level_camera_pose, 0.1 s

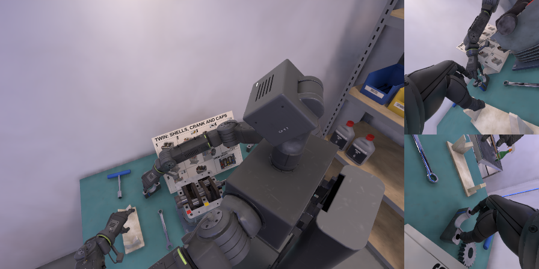R -286 919 553, -23 94 25, -74 0 -68, 31, tips 13 9 104, 12 69 105, 5 37 63, -8 33 55, -18 33 50. L -321 844 360, 14 87 48, -24 50 -83, 39, tips 12 -4 104, 13 -74 106, 5 -37 62, -8 -33 55, -18 -33 50. Base. Camera 976, -3 72 70, 100 4 0
R428730388477594525426500432031t500500500i500500500m500500500r500500500l500500500 L420711340514587548476550417039t500500500i500500500m500500500r500500500l500500500 B500500500

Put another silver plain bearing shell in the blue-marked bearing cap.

R429729388476593526426500432031i500499500r500500499l500500499 Ll501500499
